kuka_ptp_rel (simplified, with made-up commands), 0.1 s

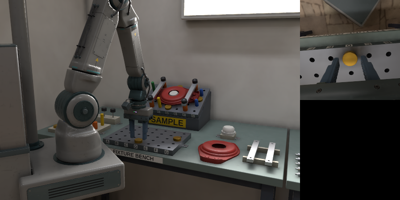R joints -8 17 19 142 -14 22 2, 334 134 50, 0 0 -100, -62 79 0, 45. Torso joints 500. Base. Camera -140 -925 455, 44 87 -22, 90 -45 0

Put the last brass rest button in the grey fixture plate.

PTP_REL {A1 -0.99, A2 -1.11, A3 0.92, A4 -0.05, A5 0.99, A6 1.11, A7 0.98}
